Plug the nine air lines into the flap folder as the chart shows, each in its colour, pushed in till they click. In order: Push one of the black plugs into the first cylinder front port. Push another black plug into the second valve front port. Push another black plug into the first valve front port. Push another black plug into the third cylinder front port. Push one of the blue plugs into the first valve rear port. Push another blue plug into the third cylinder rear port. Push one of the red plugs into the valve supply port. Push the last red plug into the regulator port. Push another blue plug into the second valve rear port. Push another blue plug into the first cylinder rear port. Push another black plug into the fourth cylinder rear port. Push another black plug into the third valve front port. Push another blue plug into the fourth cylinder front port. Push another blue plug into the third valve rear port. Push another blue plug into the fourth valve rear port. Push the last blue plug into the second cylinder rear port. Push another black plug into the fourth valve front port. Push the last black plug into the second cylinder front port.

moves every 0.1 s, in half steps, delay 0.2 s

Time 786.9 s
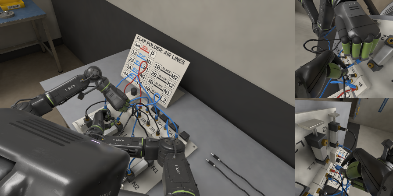C546 R468676385567545559434500575000t515536624i516556625m506543574r490540566l478539559e527647328 L480669395544585529444500583000t515460625i517448626m506455563r490457555l478458551e397634350

hold
R504500500
R507504502
R507504502
R507504502
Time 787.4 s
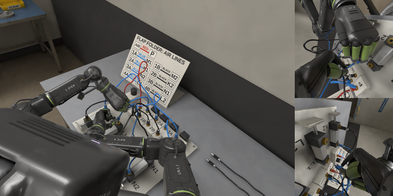C546 R469676386567545559433500575000t515536624i516556625m506543574r490540566l478539559e528648328 L480669395544585529444500583000t515460625i517448626m506455563r490457555l478458551e397634350

R505502502 L499496498500502500500
R501502502 L497496499501506502500
R499500503t501501500 L496494500499506503500
R501500502t501505499i501496499m500500499l501500499 L496494500499504503500
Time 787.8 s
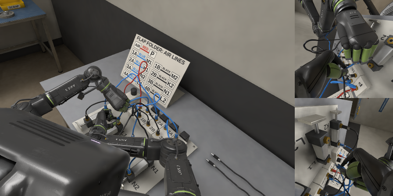C546 R470678387567545559434500575000t515536624i516556625m506543574r490540566l478539559e529648328 L480669395544585529445500583000t515460625i517448626m506455563r490457555l478458551e397633350

R501500502t501500500i500501500m500501500l501500500 L496494500501504502500
R501502502t500504499i500497499m500500499 L497496497501506502500
R501502502t500505499i500496499m500500497r500500497l500500498 L497496497499506503500
R501504504t500506498i501494498 L497498499499504503500
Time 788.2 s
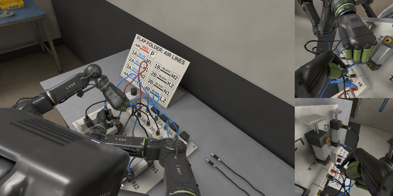C546 R470678388567545559434500575000t515539624i517555625m506544574r490540566l479539559e528648328 L479668396544586527448500585000t515460625i517448626m506455563r490457555l478458551e398632351

R501504504m500500497r500500497l500500497 L497498499499504503500
R501504502t500502499i500497499m500500497r500500497l501500498 L495498498499506503500
R501504502t500501500i500499500m500500497l501501498 L495498498498506501500
R501504502m500500497r500501498l500501498 L495500498498504501500
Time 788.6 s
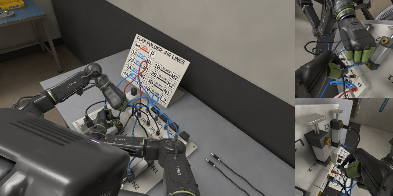C546 R469680389567545559434500575000t515541623i517553624m506544570r490540562l479539556e527648328 L478668396543587524452500588000t515460625i517448626m506455563r490457555l478458551e400631352

R501506504t500496501i500504501m500500505r500500504l500500504 L495502498501504502500
R501506504i499504501 L497502497499506503500
R501506502l500499504 L497502497499506503500
R501506502m500500502r500500502 L495502498499504503500
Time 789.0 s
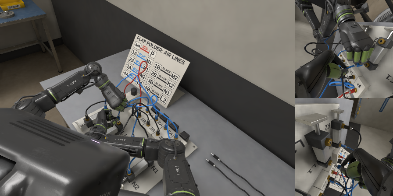C546 R469681390567545559434500575000t515540624i517554625m506544569r490541561l479540555e527649328 L477669396544587522455500589000t515460625i517448626m506455563r490457555l478458551e401631352

R501508502 L495502498499504503500
R501508502 L495502498501504502500
Re500508494 L497502497501504502500
hold
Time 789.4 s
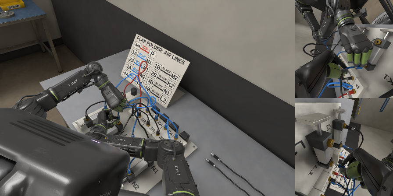C546 R469683391567545559434500575000t515537624i516557625m506544574r490540566l479539559e526649327 L475670396543588519458501591000t515460625i517448626m506455563r490457555l478458551e402630352

hold
L501498497
hold
hold
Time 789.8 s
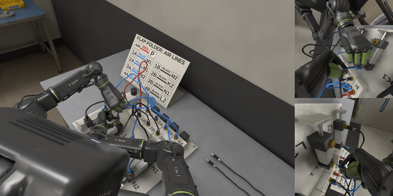C546 R469684391567545559433500575000t515537624i516557625m506544574r490540566l479539559e526650327 L475670396543588519460500592000t515460625i517448626m506455563r490457555l478458551e403630352

R502498495 L502498493
R503498492 L503498490
R503500490 L502500489
R502500489 L502500489
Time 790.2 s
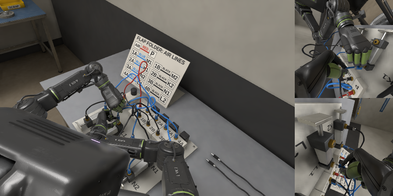C546 R469684391567545559433500575000t515537624i516557625m506544574r490540566l479539559e526651327 L475670395543588519460500592000t515460625i517448626m506455563r490457555l478458551e402630352

R502500489 L502500489
R503500490 L502498489
hold
L500498496
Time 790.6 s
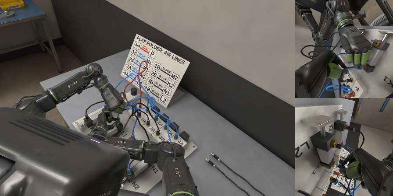C546 R469684389567545559433500575000t515537624i516557625m506544574r490540566l479539559e527651326 L475671393543588519460500592000t515460625i517448626m506455563r490457555l478458551e401631352

R501498497
Ri500500501
hold
hold
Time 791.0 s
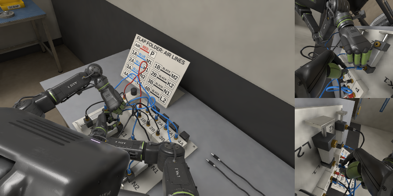C546 R469684389567545559434500575000t515537624i516557625m506544574r490540566l479539559e527651326 L475671393543588519460500592000t515460625i517448626m506455563r490457555l478458551e400631351

hold
Ri500499499
R502498495 L500498496
R503498492 L501498491
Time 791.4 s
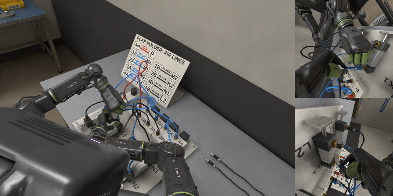C546 R469684389567545559434500575000t515537624i516557626m506544574r490540566l479539559e527651326 L475671393543588519460500592000t515460625i517448626m506455563r490457555l478458551e400631351

hold
hold
hold
R500498500 L500500500
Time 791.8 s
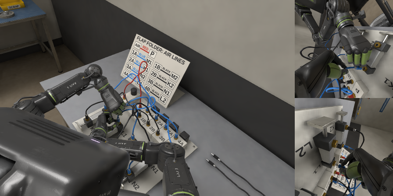C546 R469684388567545559433500575000t515537624i516556625m506544574r490540566l479539559e527652326 L475671392543588519460500592000t515460625i517448626m506455563r490457555l478458551e400632351

R500500500
Ri500501500
L501498497
hold
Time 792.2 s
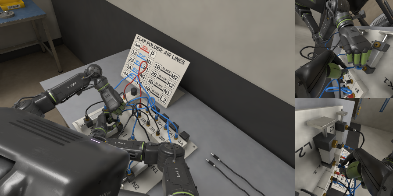C546 R469685388567545559434500575000t515537624i516556625m506544574r490540566l479539559e527652326 L475671392543588519460500592000t515460625i517448626m506455563r490457555l478458551e400632351

hold
R500498500 L500498500
R499498503
hold
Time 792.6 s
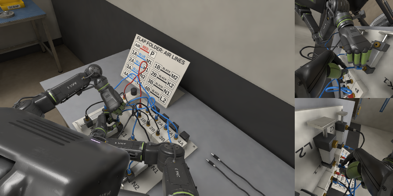C546 R469685388567545559434500575000t515537624i516557625m506544574r490540566l479539559e527652326 L475671392543588519460500592000t515460625i517448626m506455563r490457555l478458551e400632351

L499496498
hold
hold
hold
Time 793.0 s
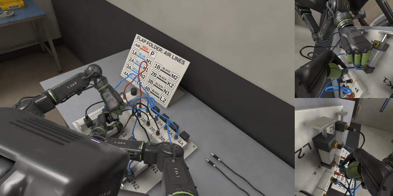C546 R469685389567545559434500575000t515537624i516557625m506544574r490540566l479539559e526652326 L475672393543588519460500592000t515460625i517448626m506455563r490457555l478458551e400632351

L503500497
R503500497 L502502495
R503502497
R503502497 L500500496
